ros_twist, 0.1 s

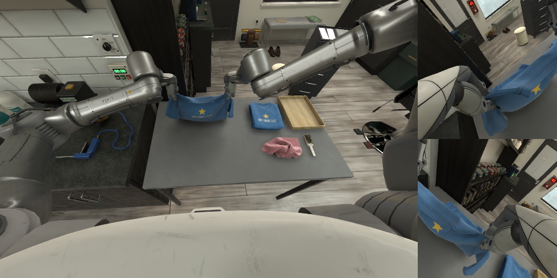R 648 -122 235, -1 7 -100, 99 17 0, 0, tips 17 42 136, 24 56 136, 6 55 137, -12 52 132. L 648 128 236, -1 -6 -100, -98 17 0, 0, tips 17 -44 135, 24 -56 136, 8 -55 136, -11 -52 132. Base. Camera 126 -4 681, 54 -3 -84, -5 -100 0

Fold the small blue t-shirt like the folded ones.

right_twist: {linear: {x: -0.105, y: -0.002, z: -0.103}, angular: {x: 0.00, y: 0.00, z: 0.00}}
right_gripper: {position: 0.000}
right_thumb: {thumb_x: 0.000, thumb_y: 0.000, thumb_z: 0.000}
right_index: {index_x: 0.000, index_y: 0.000, index_z: 0.000}
right_middle: {middle_x: 0.000, middle_y: 0.000, middle_z: 0.000}
right_ring: {ring_x: 0.000, ring_y: 0.000, ring_z: 0.000}
left_twist: {linear: {x: -0.105, y: 0.000, z: -0.104}, angular: {x: 0.00, y: 0.00, z: 0.00}}
left_gripper: {position: 0.000}
left_thumb: {thumb_x: 0.000, thumb_y: 0.000, thumb_z: 0.000}
left_index: {index_x: 0.000, index_y: 0.000, index_z: 0.000}
left_middle: {middle_x: 0.000, middle_y: 0.000, middle_z: 0.000}
left_ring: {ring_x: 0.000, ring_y: 0.000, ring_z: 0.000}
cmd_vel: {linear: {x: 0.000, y: 0.000}, angular: {z: 0.00}}
